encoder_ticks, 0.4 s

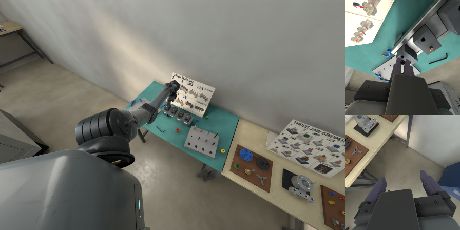R joints -3 11 -4 112 1 -72 8, 531 -294 1105, 61 -11 -79, -4 -99 11, 94. L joints 16 36 41 47 -19 -90 -48, 305 742 996, -26 6 -96, -25 -97 0, 12. Torso joints 678. Base. Head 76 56. Camera 177 69 1800, 14 55 -83, 97 -24 0
2015,2178,2008,3321,2055,1234,2134,94,2226,2455,2516,2582,1834,1026,1505,12,678,0,0,2048,2913,2681

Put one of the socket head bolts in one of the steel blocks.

2015,2178,2008,3321,2054,1234,2134,94,2229,2457,2508,2569,1836,1037,1504,0,678,0,0,2048,2912,2681
